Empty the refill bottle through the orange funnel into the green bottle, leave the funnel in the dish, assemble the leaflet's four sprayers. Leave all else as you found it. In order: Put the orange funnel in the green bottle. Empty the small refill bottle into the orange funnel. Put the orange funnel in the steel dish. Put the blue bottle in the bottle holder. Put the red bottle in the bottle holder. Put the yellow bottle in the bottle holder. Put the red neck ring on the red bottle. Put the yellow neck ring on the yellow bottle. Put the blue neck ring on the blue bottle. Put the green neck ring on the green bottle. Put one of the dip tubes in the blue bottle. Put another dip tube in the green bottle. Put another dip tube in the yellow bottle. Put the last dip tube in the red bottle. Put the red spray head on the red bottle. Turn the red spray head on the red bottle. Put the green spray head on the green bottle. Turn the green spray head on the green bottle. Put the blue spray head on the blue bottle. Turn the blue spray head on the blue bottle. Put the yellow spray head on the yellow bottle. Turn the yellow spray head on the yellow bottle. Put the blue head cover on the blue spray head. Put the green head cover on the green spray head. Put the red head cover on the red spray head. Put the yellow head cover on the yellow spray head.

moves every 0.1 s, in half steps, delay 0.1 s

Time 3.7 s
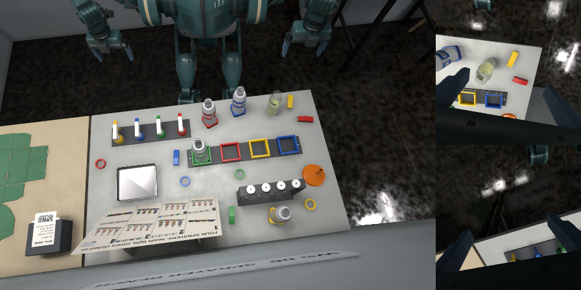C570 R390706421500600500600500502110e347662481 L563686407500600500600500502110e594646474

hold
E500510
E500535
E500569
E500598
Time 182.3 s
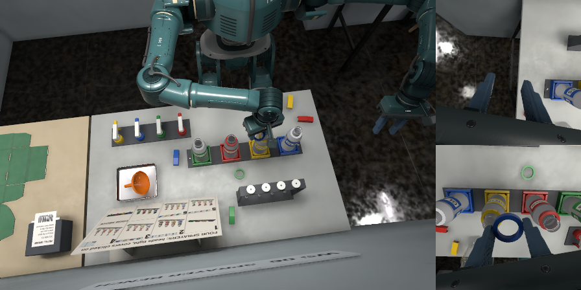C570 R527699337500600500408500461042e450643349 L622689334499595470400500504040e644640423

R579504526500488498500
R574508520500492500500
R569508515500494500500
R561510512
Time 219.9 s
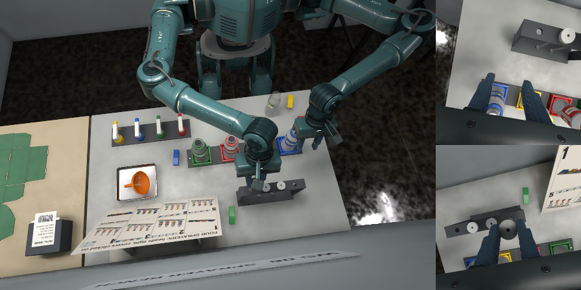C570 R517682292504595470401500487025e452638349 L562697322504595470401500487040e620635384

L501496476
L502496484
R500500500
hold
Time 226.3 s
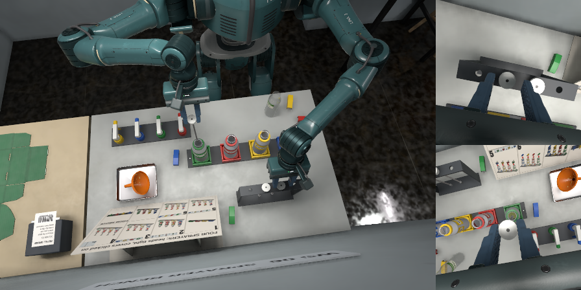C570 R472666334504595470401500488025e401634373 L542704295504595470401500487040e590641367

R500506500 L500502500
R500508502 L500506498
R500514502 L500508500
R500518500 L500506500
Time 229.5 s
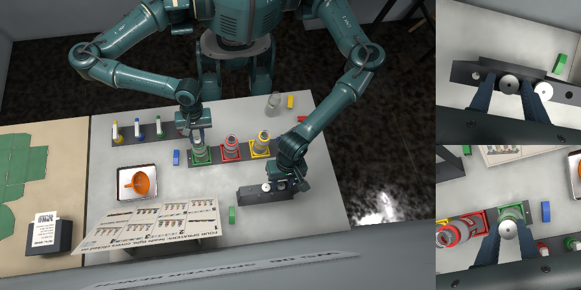C570 R473707334504595470401500487025e399650373 L542710295504595470401500487038e590645366

R498506500
R498508500
R500508500
R500508500
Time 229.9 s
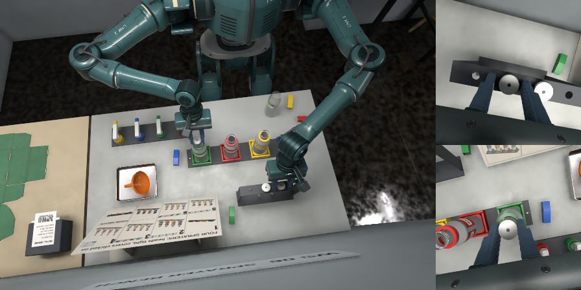C570 R472708334504595470401500487025e399651373 L542710295504595470401500487038e590645366

R500506500
R500506500
R500506500
R500500500
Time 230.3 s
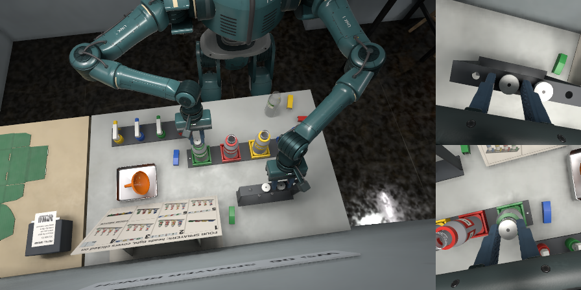C570 R472709334504595470401500487025e399651373 L542710295504595470401500487038e590645366

hold
R500498498
hold
hold
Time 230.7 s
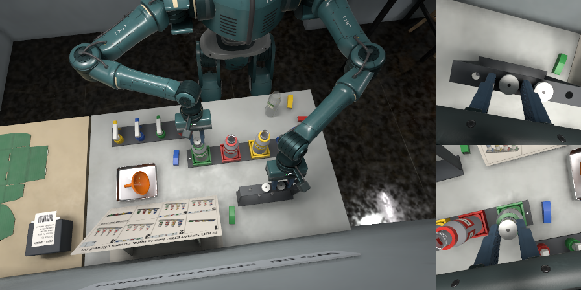C570 R472709334504595470401500488025e399651373 L542710295504595470401500487038e590645366

hold
hold
hold
R500500500500500500515 L500500500500500500496
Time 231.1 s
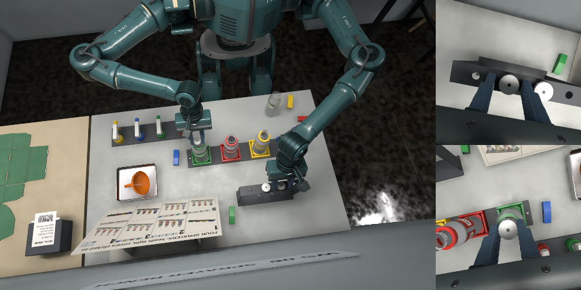C570 R472709334504595470401500487025e399651373 L542710295504595470401500487038e590645366

hold
hold
L500500500500500500496
hold
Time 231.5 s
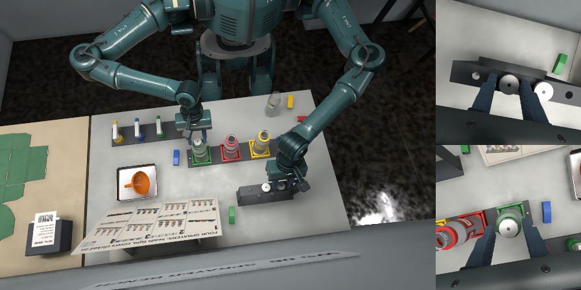C570 R472709334504595470401500487040e399651373 L542710295504595470401500487031e590645366

L500500500500500500496
hold
L500500500500500500496
hold
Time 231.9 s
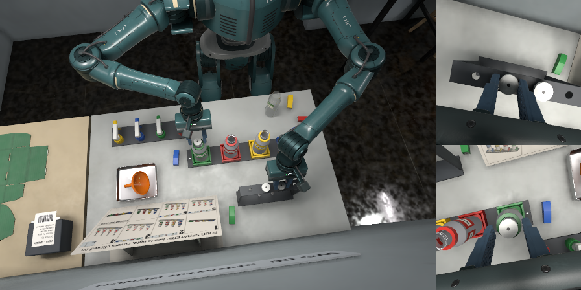C570 R472709334504595470401500488040e399651373 L542710295504595470401500487027e590645366

L500500500500500500496
hold
hold
R500496500 L500498500500500500506
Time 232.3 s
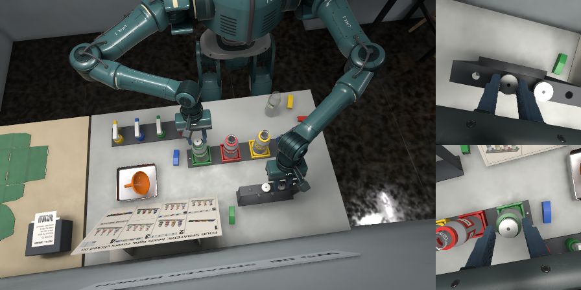C570 R472709334504595470401500488040e399651373 L542710295504595470401500487026e590645366

R500492500 L500496500
R500484500 L500490500
R500478500 L500486500
R502474498 L500480500
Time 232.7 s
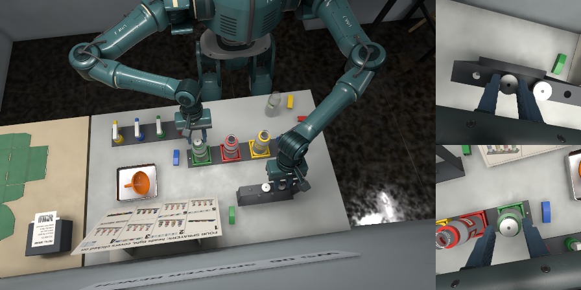C570 R473707334504595470401500487040e399651373 L542709295504595470401500487025e590644366

R505474493 L502476502
R512478483 L502468502
R517482474 L500462500
R522486467 L500456500
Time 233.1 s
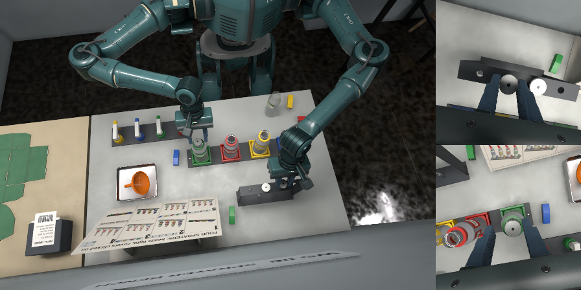C570 R474702331504595470401500487040e400649372 L542703295504595470401500487025e591642367

R527488461 L500454500
R527490459 L500452500
R527490459 L500452500
R527490459 L498450500
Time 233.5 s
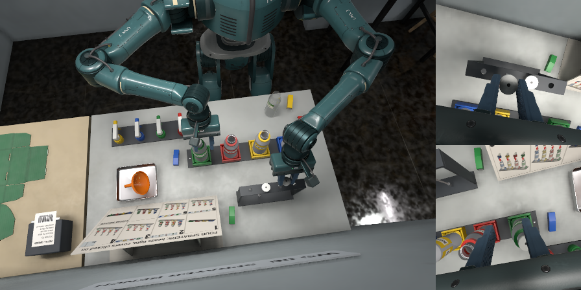C570 R480699323504595470401500488040e406648366 L542693295504595470401500487025e591637367

R528490457 L498452498
R526492457 L500456498
R525492459 L500462498
R525492465e531490482 L500472500
